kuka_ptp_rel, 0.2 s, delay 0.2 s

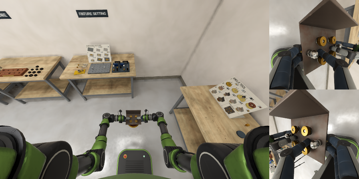R joints 2 1 65 80 -84 58, 446 -37 88, 13 62 -78, 7 -79 -61, 23, tips 0 -17 145, 12 26 148, -12 19 147. L joints 6 -2 69 79 -85 57, 444 63 90, 18 -60 -78, -5 -79 61, 23, tips 0 17 145, 12 -27 149, -12 -19 147. Torso joints 845. Base. Head 0 52. Camera 111 0 1024, 62 0 -79, 0 -100 0

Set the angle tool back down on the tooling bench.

R: PTP_REL {A1 0.08, A2 0.10, A3 -0.17, A4 0.00, A5 -0.07, A6 -0.06}
R: GRIP(8.2)
R: SET_middle({middle_x 0.0, middle_y -1.0, middle_z -0.1})
L: PTP_REL {A1 -0.09, A2 0.06, A3 -0.08, A4 0.00, A5 0.09, A6 0.02}
L: GRIP(8.2)
SET_base({forward 4.4, left 2.6, turn_left -0.80})
